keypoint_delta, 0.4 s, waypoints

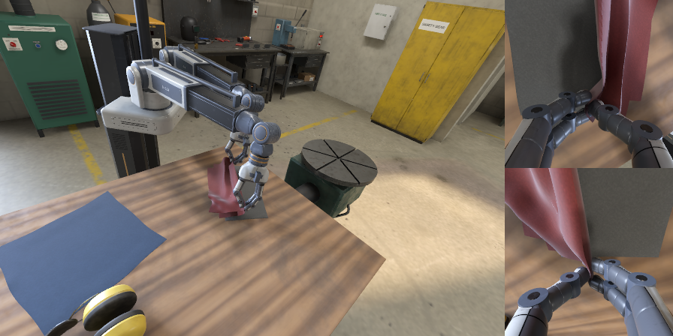R 51 547 533, -15 95 -27, 97 19 13, 0, tips 0 -7 146, 12 7 148, -12 7 148. L 3 550 782, -18 98 -11, -97 -19 -14, 0, tips 0 8 145, 12 -5 146, -12 -4 147. Camera 609, 8 60 80, 99 -14 0

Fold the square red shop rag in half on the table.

R542526507484495498492499499t500529482i500476487m500475486 L540526510494498494493499493t500474484i500520489m500521488
